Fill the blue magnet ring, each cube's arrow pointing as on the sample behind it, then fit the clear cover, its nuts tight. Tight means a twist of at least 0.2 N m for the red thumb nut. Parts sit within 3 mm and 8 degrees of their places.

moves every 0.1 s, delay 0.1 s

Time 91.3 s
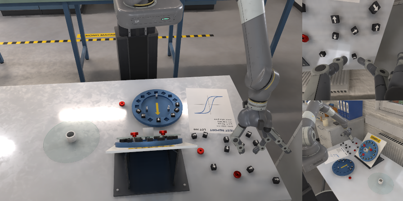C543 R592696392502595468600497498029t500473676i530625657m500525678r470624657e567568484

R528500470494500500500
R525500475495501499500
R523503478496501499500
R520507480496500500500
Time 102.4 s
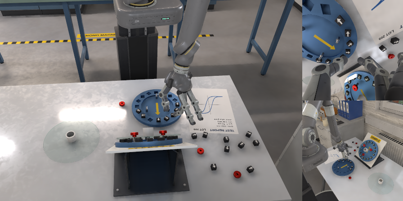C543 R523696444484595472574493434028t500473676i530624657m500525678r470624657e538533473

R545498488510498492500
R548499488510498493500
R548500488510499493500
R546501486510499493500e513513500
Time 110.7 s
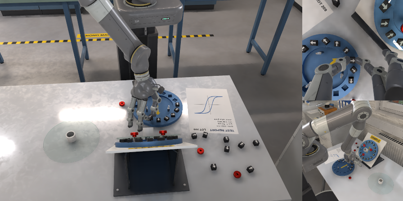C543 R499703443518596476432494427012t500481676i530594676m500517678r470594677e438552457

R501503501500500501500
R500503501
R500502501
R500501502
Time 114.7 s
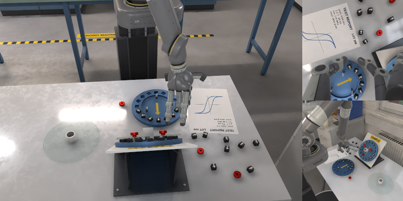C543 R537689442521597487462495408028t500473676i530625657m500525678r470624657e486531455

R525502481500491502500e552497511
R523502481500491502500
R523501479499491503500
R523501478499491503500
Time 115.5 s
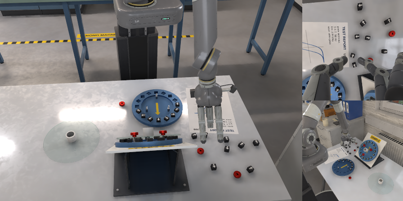C543 R560690423517598492492494401028t500473676i530625657m500525678r470624657e530535466

R531499460500486504500
R532499461499487503500
R532501461499487503500
R532501462500488503500
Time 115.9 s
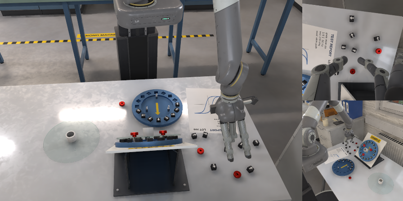C543 R574690405513599496513495401028t500473676i530625657m500525678r470624657e543547467

R530500464500489502500
R527501466500491502500
R524504469500492502500
R520512476499493503500
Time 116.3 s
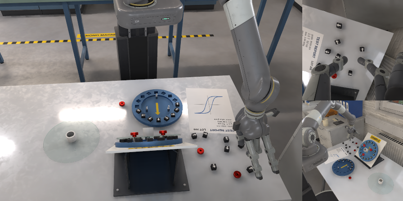C543 R587691390508600499530497405028t500473676i530625657m500525678r470624657e547564462

R515519482497494504500
R509522490497495504500
R504523496498495503500
R501522498498497502500
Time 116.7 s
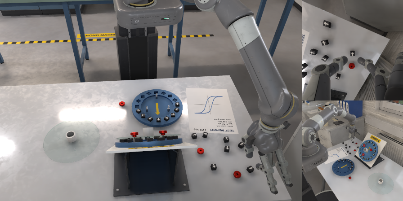C543 R593698382502600499540498408028t500473676i530625657m500525678r470624657e549584459

R500519499499499501500
R500515501499499500500
R499512501
R500507501
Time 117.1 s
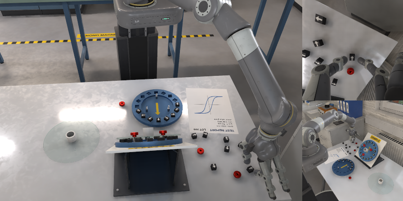C543 R593707381499600497543498410028t500473676i530625657m500525678r470624657e549592458

hold
hold
hold
Rt500505500m500494500
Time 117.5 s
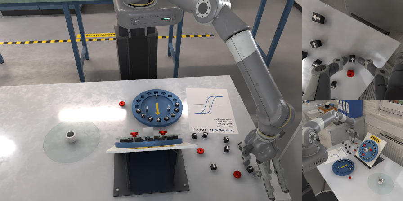C543 R593709382500600497543497410028t500473676i530625657m500525678r470624657e549593458

hold
hold
Rt500505500m500494500
Rt500505500m500494500
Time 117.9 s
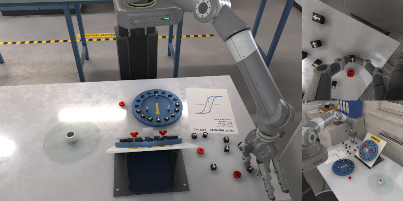C543 R593708382500600497543497410019t500478676i530625657m500519678r470624657e549593458

Rm500494500
Rt500501499m500497498
Rt500504498i500498502m500491496r500497503
Rt500508497i500494505m500486494r500493506
Rt500510496i500491508m500485494
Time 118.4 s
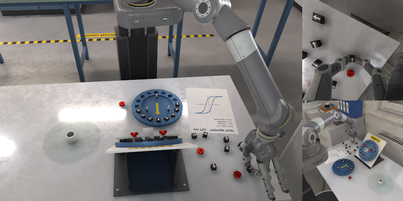C543 R593708382500600497543497410014t500479676i530624657m500516678r470624657e549593458

Ri500492507r500492506
Ri500492506r500492506
Ri500492506r500492506
Ri500494504r500492505
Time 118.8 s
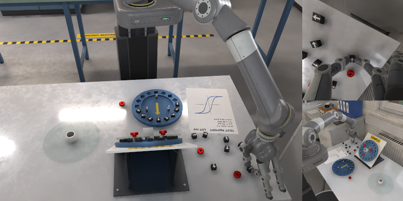C543 R593709382500600497543497410012t500480675i530615665m500515678r470615665e549593458

Ri500498501r500492505
R500496500r500492505
R500488499i500502499r500492505
R500478499500499500500
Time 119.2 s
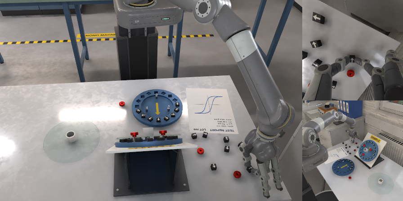C543 R593708382500600497543497410012t500480675i530604673m500515678r470605671e549593458

R498471501500497500500
R491470506501495500500
R479478514501494500500
R470487522501492500500
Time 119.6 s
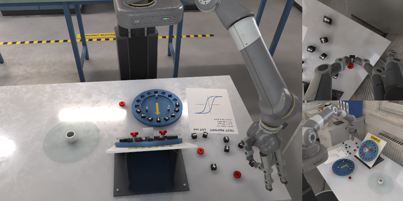C543 R592697382500600497547497412012t500480675i530607671m500515678r470600675e550580459

R465495528501491501500
R463500530501490501500
R460501530501489501500e487465505
R459500530501489500500e484468503
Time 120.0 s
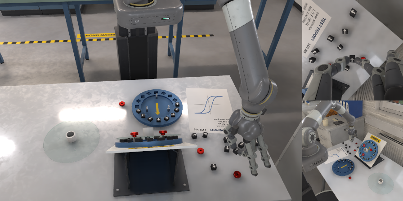C543 R577694394501600497559497419012t500480675i530607671m500515678r470600675e546560462

R460500529501489500500
R461501528501488500500
R461500529502487501500
R461500530502487501500
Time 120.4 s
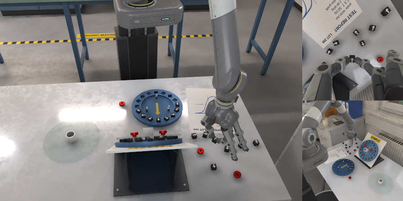C543 R559694407502600498572497431012t500480675i530607671m500515678r470600675e537547462

R462500530501487500500
R461500529501487500500
R461500530501487500500
R461501530501487500500
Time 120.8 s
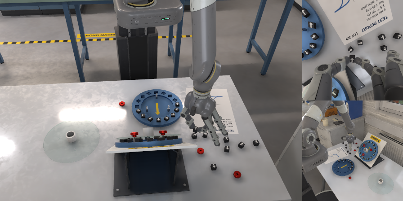C543 R542694420502600499585498447012t500480675i530607671m500515678r470600675e525538461

R461501528502487500500
R460500528502487500500
R460499529501488499500
R461499531501488499500
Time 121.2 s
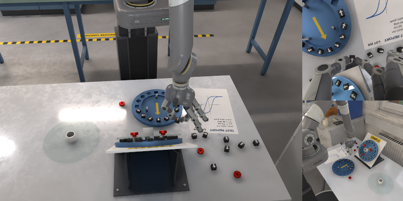C543 R524694433502600501594498466012t500480675i530607671m500515678r470600675e512533459

R461500530501488500500
R461500529501489500500
R462500527501490500500
R464500525501491500500
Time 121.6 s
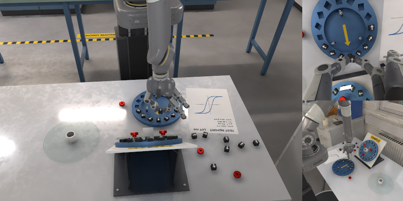C543 R507694446503600502599497483012t500480675i530607671m500515678r470600675e497529458

R468502525501492500500
R471503524500493500500
R474502521500494500500
R478503518501495500500
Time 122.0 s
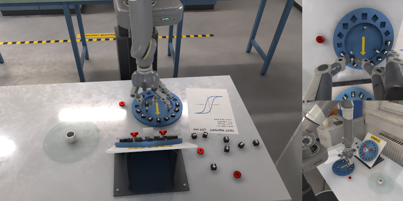C543 R492695457504600503600497496012t500480675i530607671m500515678r470600675e486529458

R482506515501496500500
R486510512500497500500
R490513508500498501500
R494515505
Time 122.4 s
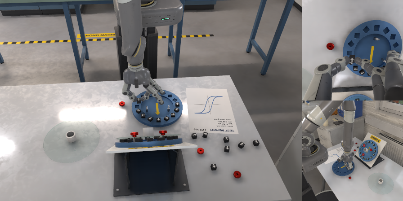C543 R484698463504600503600496503012t500480675i530607671m500515678r470600675e479531456

R498514502
R500510500500500500500
R500504500
hold
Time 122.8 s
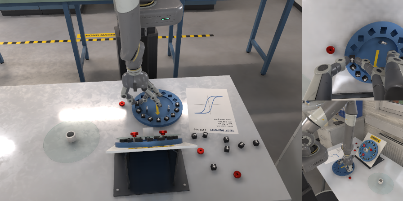C543 R483703465503600504600497504012t500480675i530607671m500515678r470600675e480538451

hold
R500501500
R500502499
R499503499
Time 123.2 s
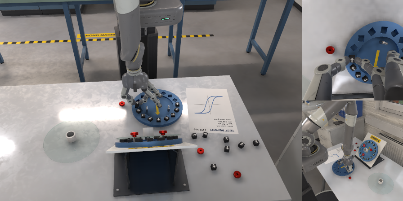C543 R483704465503600504600497504012t500480675i530607671m500515678r470600675e480538451

R499503499
R499502499
R499501498
R499501498499500501500
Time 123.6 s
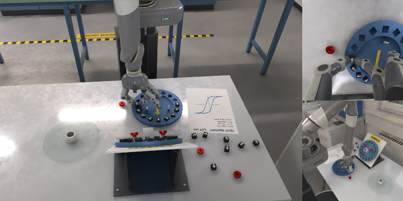C543 R482705464503600504600497504012t500480675i530607671m500515678r470600675e480539450

hold
R500500500498500502500
R500500500497500503500
R501500500
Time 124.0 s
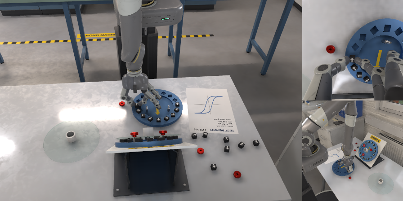C543 R482705464501600501600499504007t500482675i530607671m500513677r470600675e482539450

Rt500505499m500491497
Rt500502500i500503498m500495498r500501499
Rt500499501i500505496m500497499r500504497
Ri500507495r500506496
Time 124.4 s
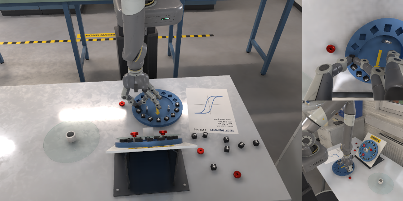C543 R482705464500600500600500504002t500486673i530608671m500511676r470600674e486539450

R500501500t500500501i500507495r500507496
R501501500r500506496
R502501501
R502501501t500501500i500503497m500496499r500503498
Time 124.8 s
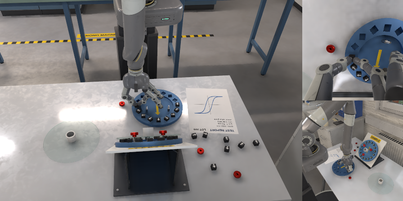C543 R482704464499600500600501504003t500485674i530614666m500511676r470607670e486539450

R502501501
R503501501r500502499
Rm500497499
hold
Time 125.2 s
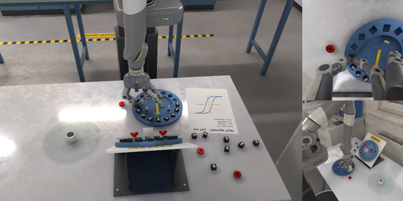C543 R483704464499600500600501504002t500484675i530611668m500509676r470610668e487539450

hold
Rt500501500i500503498m500501500r500501499
Rt500494501i500505496m500509502r500507495
Rt500486501i500511491m500519502r500512491
Rt500484501i500509493m500521502r500512491
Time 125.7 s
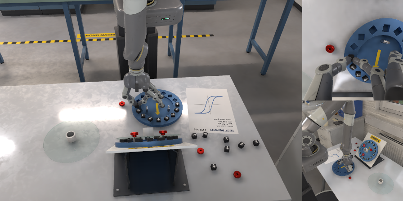C543 R483704464499600500600501504007t500482675i530612668m500512677r470614665e487539450

Rt500484501i500509493m500515501r500509493
R500501500t500489500
Rt500496500i500505496
Rt500500501i500505496
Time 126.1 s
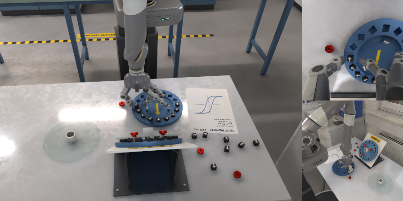C543 R483705464500600500600500504041t500466676i530621661m500530678r470625657e487539450

Rt500502500
hold
hold
R499502500e494502498
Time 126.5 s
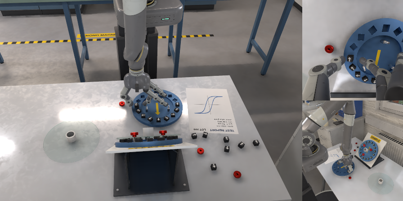C543 R483705464500600500600500504040t500467676i530624657m500530678r470625657e487539450

R499504500e494504497
R501504500e499504498
R503502501e503503498
R504500501e504501499
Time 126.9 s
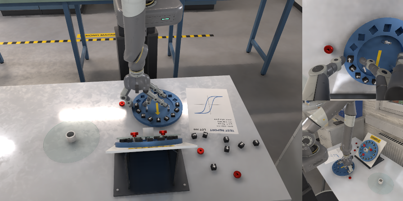C543 R484706464500600500600500504040t500467676i530625657m500530678r470625657e486540449

R503500500e504500500
R503499500
R504499500
Rr500502498
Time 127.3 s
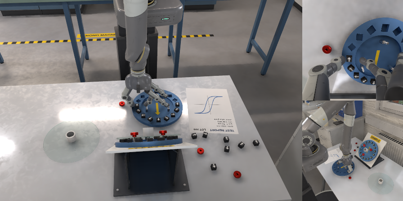C543 R485706464500600500600500504040t500467676i530625657m500530678r470625657e487540449

Rr500502498
R498500500r500502498
R497499500r500501499
Rr500499500
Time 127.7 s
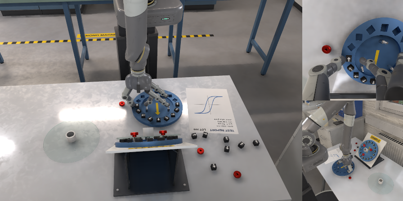C543 R485706464500600500600500504040t500467676i530625657m500530678r470626656e487540449

R499500500r500499501
hold
hold
hold
R499496500e499496500
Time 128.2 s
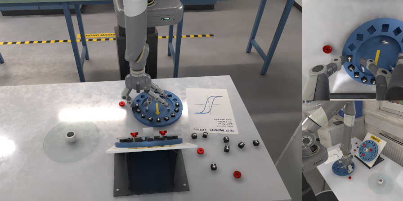C543 R484706464500600500600500504040t500467676i530625657m500530678r470625656e487540449

R500488500e499488500
R500481500e500481500
R500476500e500476502
R500475500e499474503
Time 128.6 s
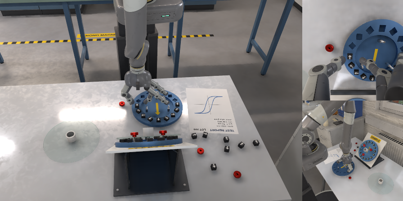C543 R484701464500600500600500504040t500467676i530625657m500530678r470625657e487535450

R500476500e500476502
R500479500e500479500
R500480500e500480500
R500481500e500481500
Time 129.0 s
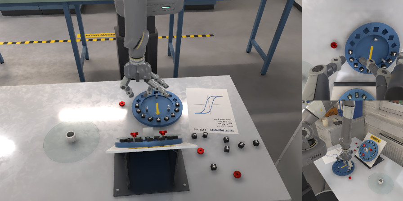C543 R484690464500600500600500504040t500467676i530625657m500530678r470625657e487524451

R500481500e500481500
R500483500e500483498
R500488500e500489495
Re500496496
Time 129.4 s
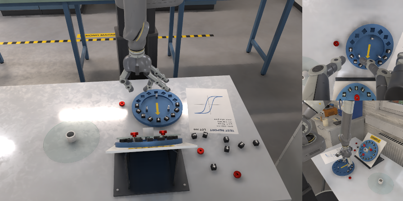C543 R484682464500600500600500504040t500467676i530625657m500530678r470625657e487516450

hold
hold
hold
hold
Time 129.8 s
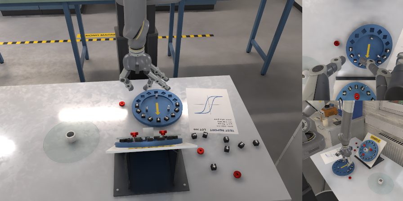C543 R484681464500600500600500504040t500467676i530625657m500530678r470625657e487515449

R508501494t500505500m500494500
R517502488
R524503484500501500500m500495500
R527503482500502500500i500499500m500496499r500499501
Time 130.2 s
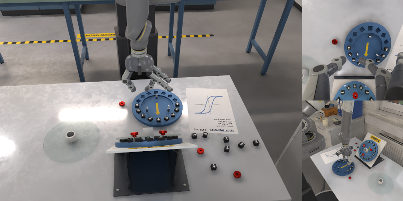C543 R488681462500600500600500504033t500470676i530625657m500527678r470625657e490515449

R531505479500503500500t500507498i500496504m500489496r500496503
R535506477500503500500t500501500i500501500m500501500r500499500
R537506475500503499500m500503501r500501499
R538505474499503499500
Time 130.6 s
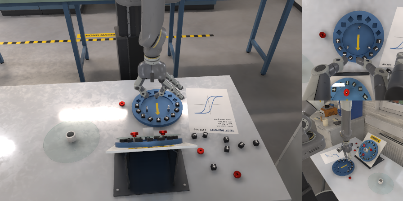C543 R501683453500600501600500500021t500475675i530623659m500519676r470622659e501517450

R538505475499503500500
R539505476499504500500
R539506475499504499500
R538508474500504499500
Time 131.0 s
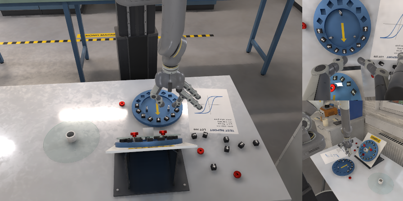C543 R519686441500600500600500494028t500473675i530624657m500525678r470625657e514520451

R539508473500504499500
R541506472499504499500
R542505474499504500500
R541505475499504500500
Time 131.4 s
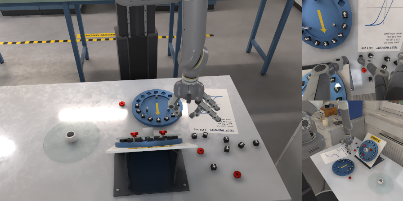C543 R536689430501600500599499488028t500473676i530625657m500525678r470625657e525526452

R540506475499503499500
R538506474499503499500
R537505475499503499500
R536505478499503499500
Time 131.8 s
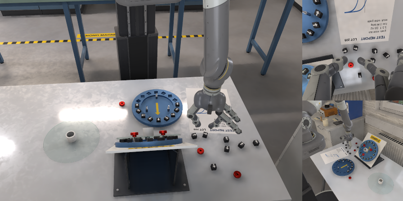C543 R554692418501600499598499482028t500473676i530625657m500525678r470625657e536534455

R532506480499503499500
R529506480499502500500
R525509483499502500500
R522513488
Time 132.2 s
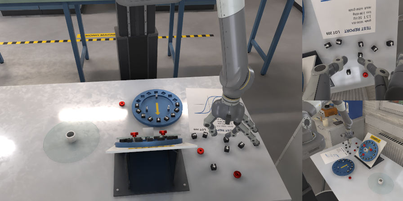C543 R569694409501600498598499478028t500473676i530625657m500525678r470625657e543544456

R513518493500501499500e507524501
R506521496500501499500
R502520499499501499500
R500517499
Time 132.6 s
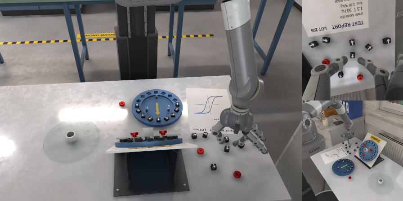C543 R575702405501600499597498476028t500473676i530625657m500525678r470625657e546555457

R499515500
R499511500
R499506500
hold
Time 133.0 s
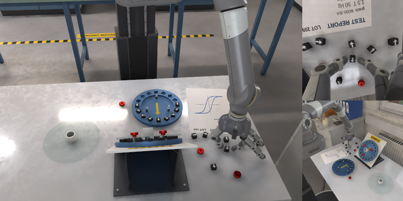C543 R575709405502600498597498476028t500473676i530625657m500525678r470625657e546561456

R500500500
hold
Rt500503500m500496500
Rt500504500m500495500
Rm500495500
